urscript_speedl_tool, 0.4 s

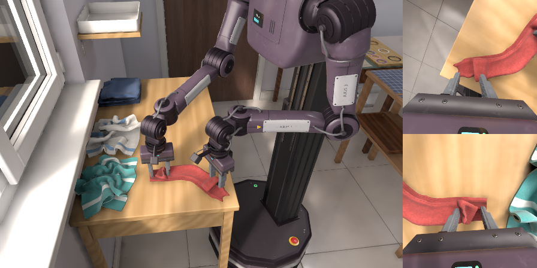R -147 801 754, 1 100 0, -99 1 -16, 47. L 56 751 679, 0 100 1, -52 -1 86, 44. Base. Camera 1577, 0 64 77, 100 0 0

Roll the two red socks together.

speedl(in_tool([0.000, -0.008, 0.000, -0.01, 0.00, 0.00]), a=5) # right
rq_move(177) # right
speedl(in_tool([0.000, 0.000, 0.000, 0.00, 0.00, 0.00]), a=5) # left
rq_move(154) # left
set_base([0.000, 0.000, 0.000])
